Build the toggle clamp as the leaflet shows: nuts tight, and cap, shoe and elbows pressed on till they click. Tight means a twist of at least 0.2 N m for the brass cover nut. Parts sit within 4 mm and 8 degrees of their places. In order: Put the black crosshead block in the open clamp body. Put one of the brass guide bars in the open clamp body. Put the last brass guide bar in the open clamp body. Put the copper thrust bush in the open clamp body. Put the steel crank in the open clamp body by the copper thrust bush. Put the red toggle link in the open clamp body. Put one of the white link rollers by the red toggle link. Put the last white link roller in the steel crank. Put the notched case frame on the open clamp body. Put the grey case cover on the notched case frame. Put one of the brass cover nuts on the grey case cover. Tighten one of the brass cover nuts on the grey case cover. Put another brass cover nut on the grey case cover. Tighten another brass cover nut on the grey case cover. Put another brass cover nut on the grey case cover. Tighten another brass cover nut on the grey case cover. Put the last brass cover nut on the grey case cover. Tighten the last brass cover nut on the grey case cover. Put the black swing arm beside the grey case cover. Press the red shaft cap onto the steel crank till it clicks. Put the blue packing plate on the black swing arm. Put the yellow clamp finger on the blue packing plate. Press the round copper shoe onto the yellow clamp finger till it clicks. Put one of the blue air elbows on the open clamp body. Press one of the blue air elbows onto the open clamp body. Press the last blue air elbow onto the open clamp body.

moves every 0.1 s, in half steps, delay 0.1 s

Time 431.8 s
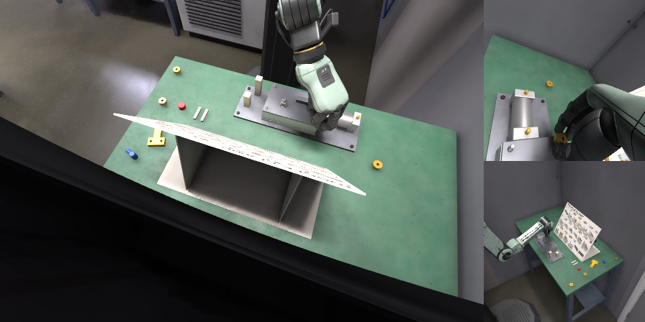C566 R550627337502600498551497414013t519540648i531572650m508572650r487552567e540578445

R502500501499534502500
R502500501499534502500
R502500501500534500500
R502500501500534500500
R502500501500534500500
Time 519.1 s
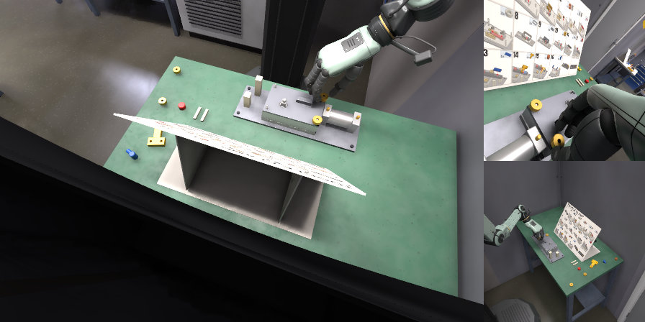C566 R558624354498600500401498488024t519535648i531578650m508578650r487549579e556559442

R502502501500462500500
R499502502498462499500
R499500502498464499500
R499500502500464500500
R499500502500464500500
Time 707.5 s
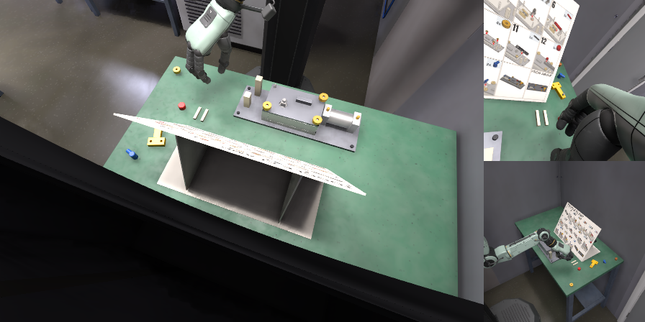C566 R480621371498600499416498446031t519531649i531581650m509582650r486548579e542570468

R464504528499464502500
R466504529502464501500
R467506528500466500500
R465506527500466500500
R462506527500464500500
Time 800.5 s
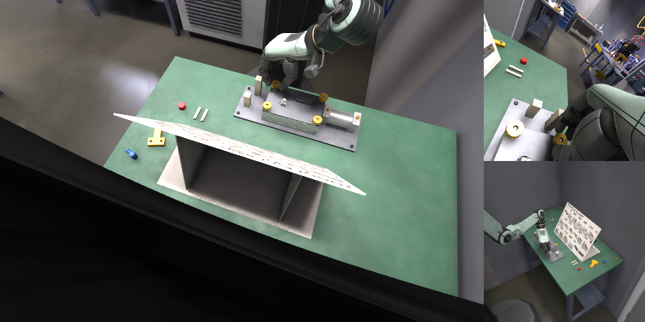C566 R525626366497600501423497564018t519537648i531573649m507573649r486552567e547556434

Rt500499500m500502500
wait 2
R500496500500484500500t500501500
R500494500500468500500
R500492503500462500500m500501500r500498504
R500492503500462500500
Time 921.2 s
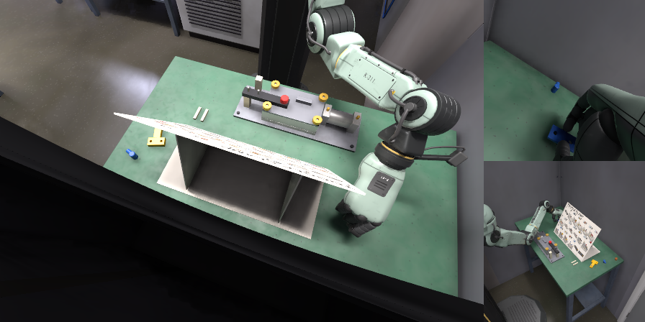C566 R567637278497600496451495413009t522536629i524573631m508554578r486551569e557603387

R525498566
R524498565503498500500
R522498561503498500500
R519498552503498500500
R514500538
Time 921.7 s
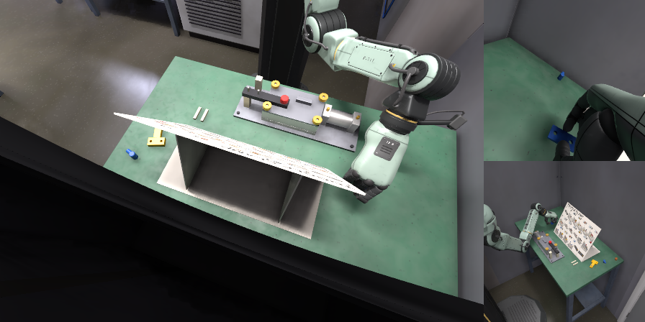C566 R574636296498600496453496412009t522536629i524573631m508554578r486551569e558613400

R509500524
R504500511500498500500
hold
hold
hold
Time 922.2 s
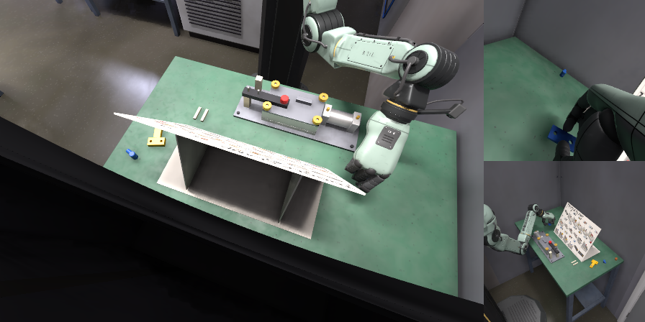C566 R575636300498600496454496411009t522536629i524573631m508554578r486551569e559616404

R500496500
R500486500e501486498
R500472500e501470498
R500458500e501460498
R499450502e501456496
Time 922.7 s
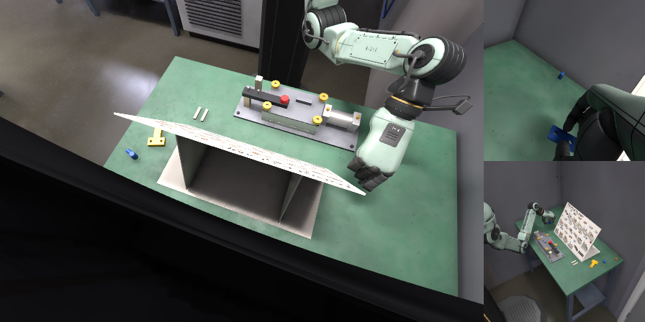C566 R575633300498600497454496411009t522536629i524573631m508554578r486551569e559612403

R500450500e502456497
R500456500e502458497
R500460500e501460498
R500460500e500460500
R500460500e500458500
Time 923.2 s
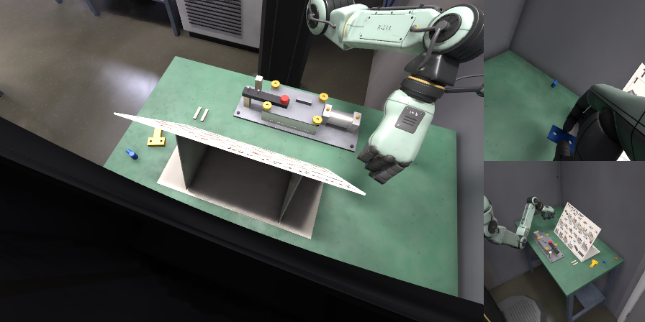C566 R575619300498600497454496411009t522536629i524573631m508554578r486551569e559601403

R500460500e500458500
R500460500e500458500
R500460500e500458500
R499468502e499460502
R499482502e499472504
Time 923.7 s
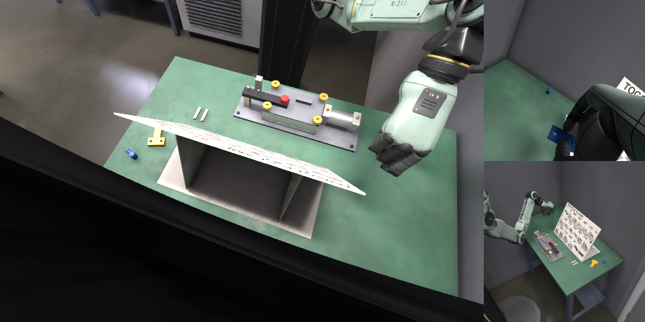C566 R575607300498600497454496411009t522536629i524573631m508554578r486551569e559589403

hold
hold
hold
hold
hold
R494500508
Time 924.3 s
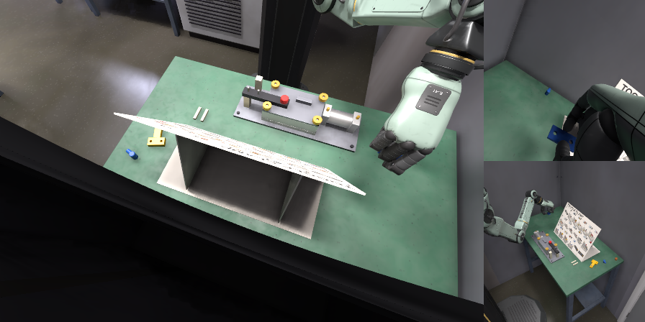C566 R575606300498600497454496411009t522536629i524573631m508554578r486551569e559586404

R487500518
R474504531500498500500
R463504543500496500500
R459506552
R457504555502496501500
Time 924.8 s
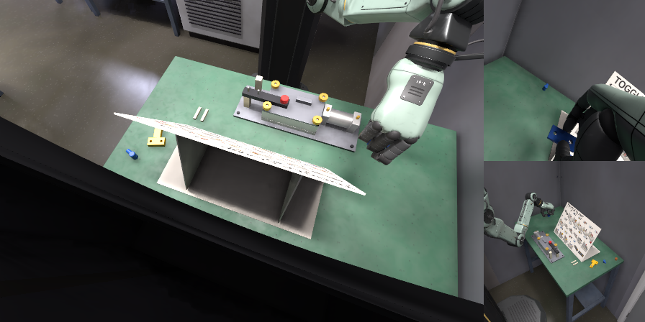C566 R570607307498600496455496411009t522536629i524573631m508554578r486551569e555590410

R455506557
R454506555501496498500
R454506555
R454504555502496501500
R452506551
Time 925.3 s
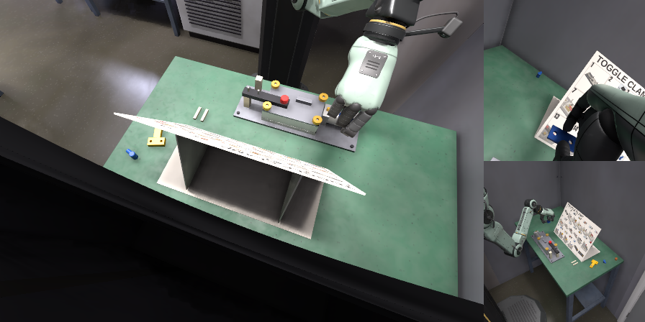C566 R559608321498600496458496409009t522536629i524573631m508554578r486551569e547597424

R450510547501498498500
R446512542
R443512540500498497500
R441514539501498496500
R443514537
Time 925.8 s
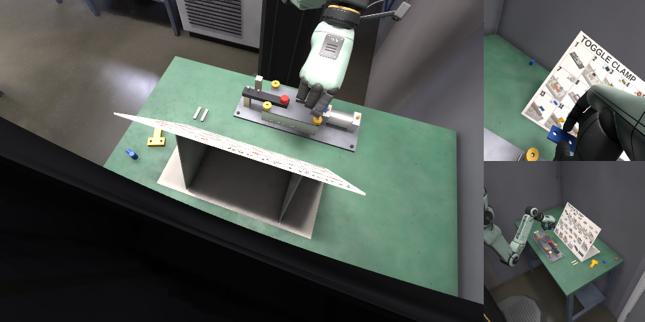C566 R545611334499600496461496408009t522536629i524573631m508554578r486551569e541601438

R444512538501500498500
R443514540500500497500
R440516540500500497500
R440514540500500497500
R443514537500500497500
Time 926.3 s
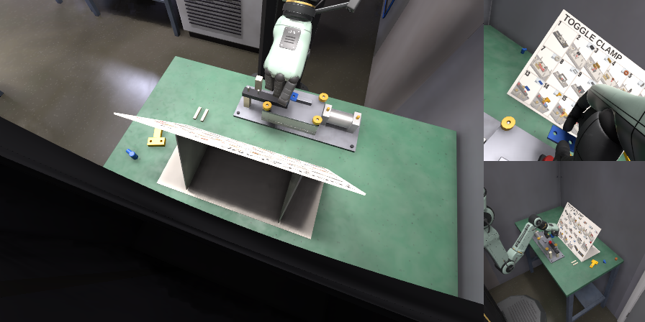C566 R527615346503600496462498408009t522536629i524573631m508554578r486551569e538603451

R448514533501500498500
R456514529501500498500
R463512523
R470512517
R476514515
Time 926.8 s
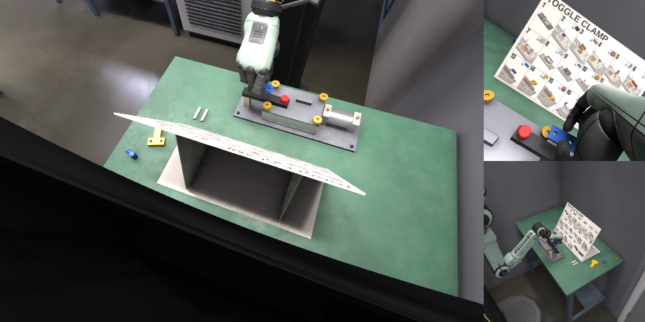C566 R514619355506600496462499408009t522536629i524573631m508554578r486551569e539603458

R480514513
R482512511
R486508509
R491504506
hold
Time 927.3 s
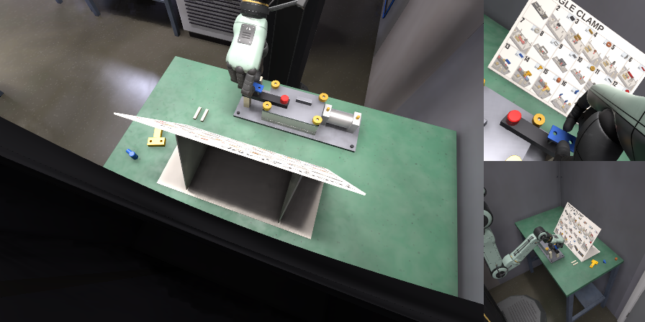C566 R508622358506600496462499408009t522536629i524573631m508554578r486551569e540603461

hold
hold
R500504500
R500508500
R500510500
R500508500
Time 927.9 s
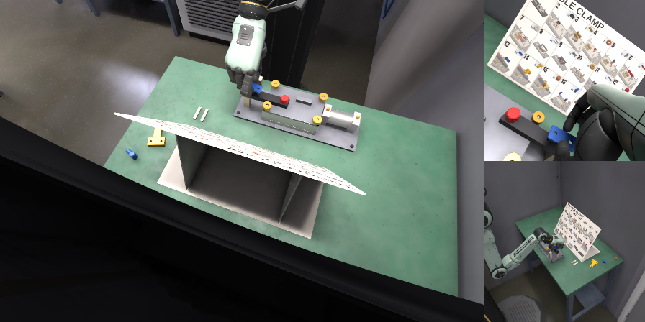C566 R508623359506600496462499408009t522536629i524573631m508554578r486551569e540603462

hold
hold
hold
R500504500
R502506501
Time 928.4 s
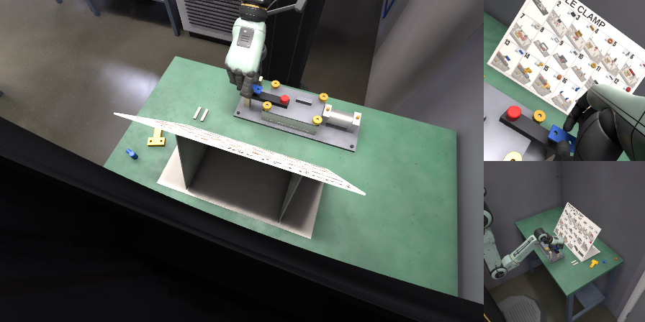C566 R508624359506600496462499408009t522536629i524573631m508554578r486551569e541603462

hold
hold
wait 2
R497502500
hold
R500504500
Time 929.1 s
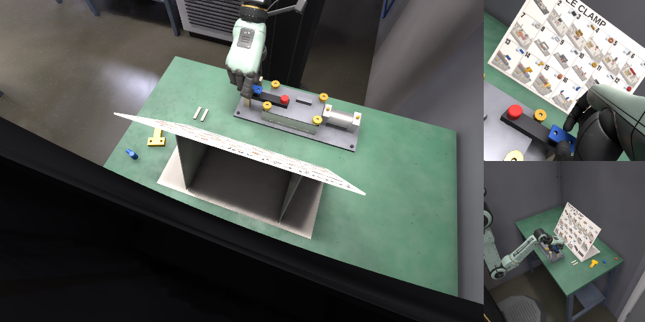C566 R508625359506600496462499408009t522536629i524573631m508554578r486551569e541603463

R500506500
hold
R500502500
hold
hold
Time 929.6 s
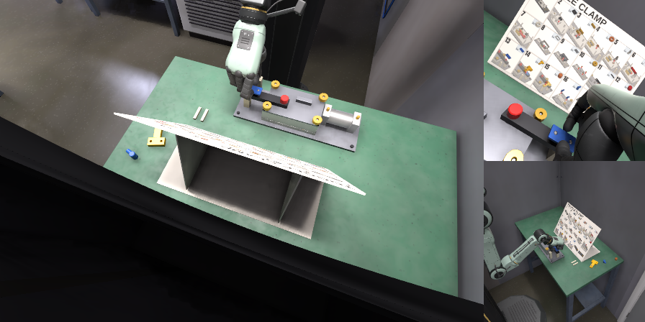C566 R508626359506600496462499408009t522536629i524573631m508554578r486551569e541603463

hold
R500502500
R500504500
R500504500
R500504500
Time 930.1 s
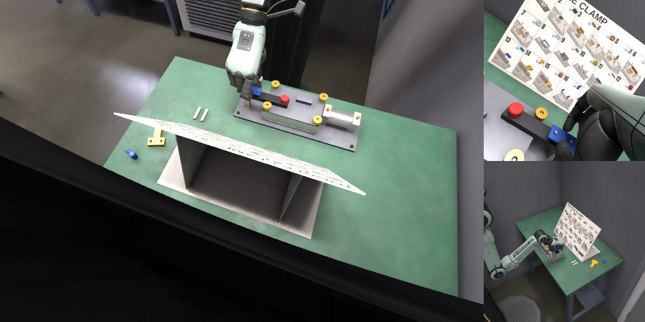C566 R508627359506600496462499408009t522536629i524573631m508554578r486551569e541603463

R500504500
R500504500
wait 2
R500500500
hold
Ri501497499
Rt500501500i500499500
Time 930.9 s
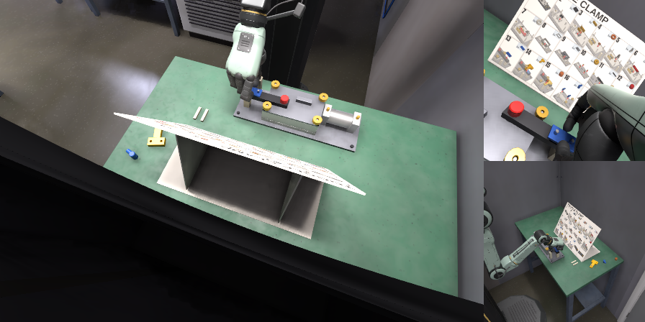C566 R508628359506600496462499408009t522536629i524573631m508554578r486551569e541603464

Rt500499500i500501500
hold
Rt500498500i500502500
Rt500496500i499505500m500499505r500499504
Rt500494500i499508500m500499508r500499506
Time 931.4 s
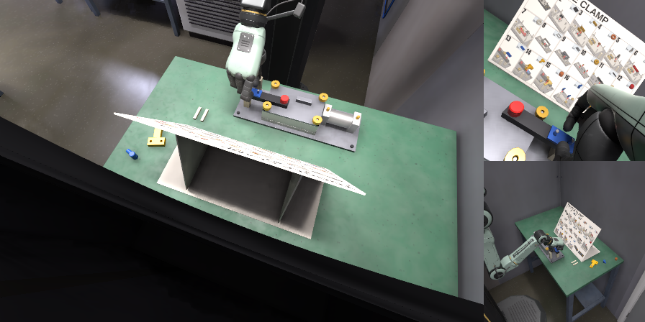C566 R508628359506600496462499408011t522535629i524574631m508554578r486551569e541603464

Rt500496500m500499508r500498508
Rt500499500m500500506r500499506
Rr500499504
Rm500500502r500500502
hold
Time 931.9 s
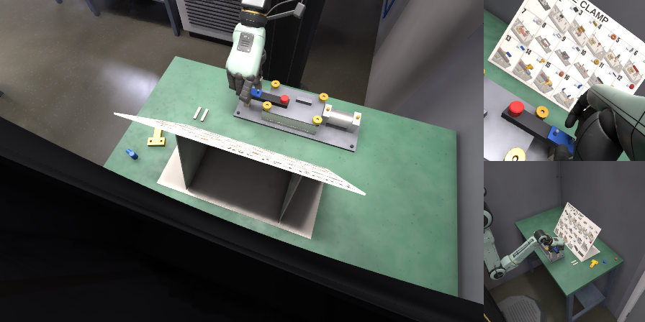C566 R508628359506600496462499408019t522530629i523582631m508552588r486548578e541603464

Rr500500501
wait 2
R500496500
R500492500
R500486500
R497480500500498500500
R490478500
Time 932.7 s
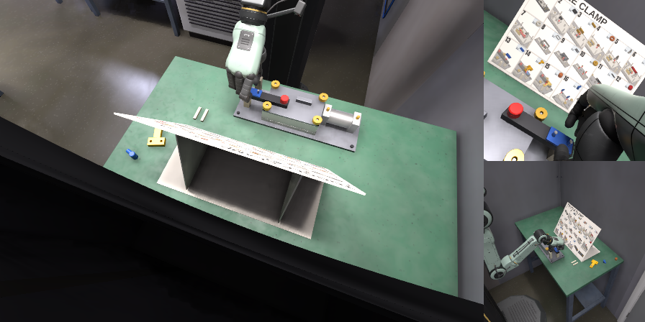C566 R508626359506600496462498408018t522530629i523582631m508552589r487548580e541603463

R480478500500496500500
R457484501499492502500
R432490501500490503500
R414492501500488503500
R404494501500486503500
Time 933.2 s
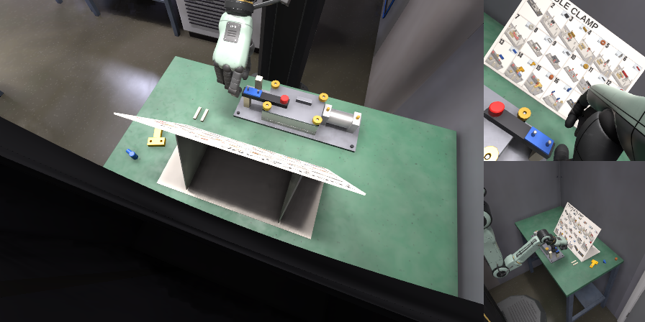C566 R498621359505600496467498406018t522530629i523582631m508552589r487548580e538603457

R400494503501486506500
R403494503501486506500
R410496500501486506500
R418500493499488504500
R427508481500488503500
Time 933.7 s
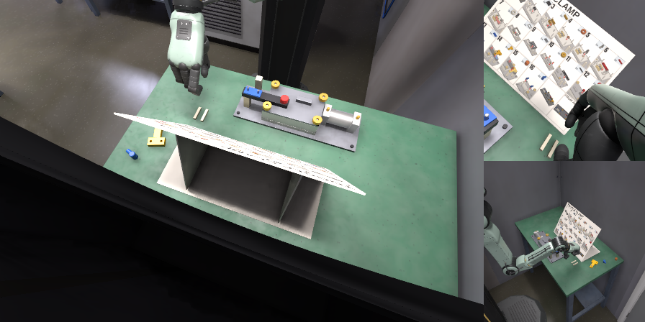C566 R471620360502600497481497402018t522530629i523582631m508552589r487548580e526602445

R436516469500488503500
R440518460500490503500
R443518455499490502500
R445520454500490500500
R445520454500492500500
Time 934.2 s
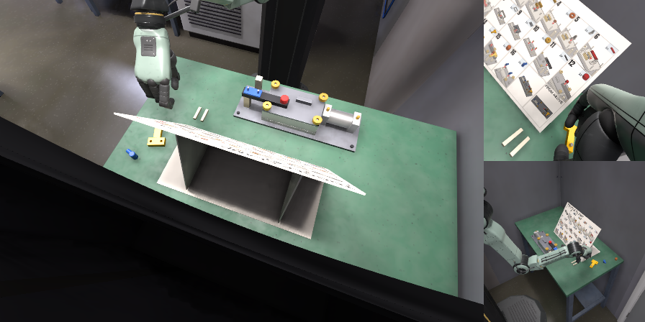C566 R453624351501600497493497400018t522530629i523582631m508552589r487548580e511597434

R448518456499492502500
R453516463498492503500
R468512473499494502500
R479508482499496502500
R490504490
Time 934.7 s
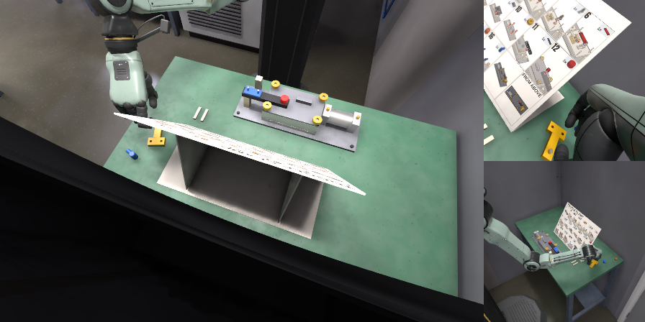C566 R440628341502600497500497400018t522530629i523582631m508552589r487548580e498589425

hold
hold
hold
hold
Rt501498504i500504506m500500505
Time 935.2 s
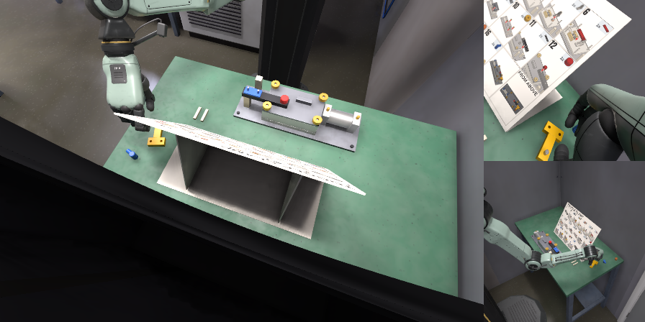C566 R438629339501600497502497400018t522530629i523582631m508552589r487548580e497588424

Rt501486515i501518516m499502524
Rt502471519i503532518m499526549
Rt500467514i504531511m500564552
Rt498473504i507521502m501561532
Rt496487499m501537509
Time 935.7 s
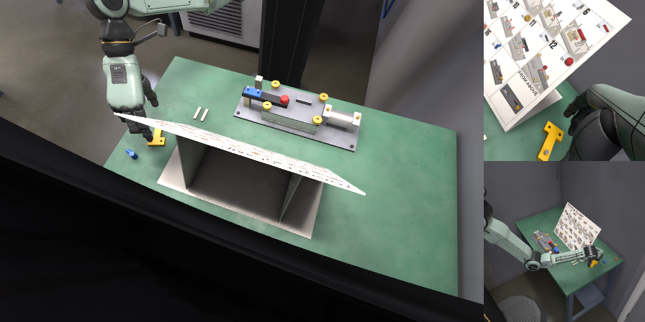C566 R438629339501600497502497400092t523497650i526619651m507596648r487548580e497588424

R500500500t497493498i503504499m501519500
hold
hold
R501504498t500502500i501498500m500499499
R501508496t500506502i500494501m500494500
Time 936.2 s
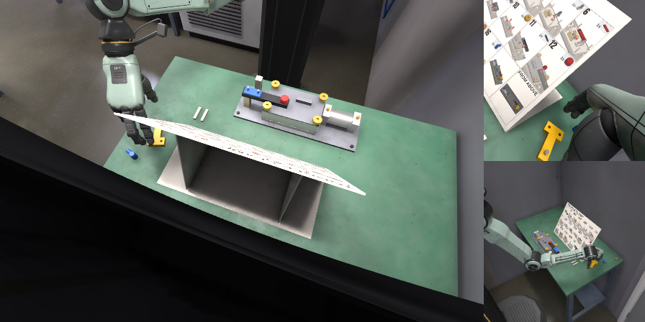C566 R438629339501600497502497400116t520487647i530625649m508625650r487548580e497588424

R500512493t500509501i500491500m500491500
R502514491t500510501i500491500m500489500
R502518491t499510500i500490500m500489500
R502520491500502500500t499505500i500495500m500496500
R503520492t500503500i500496500m500496500
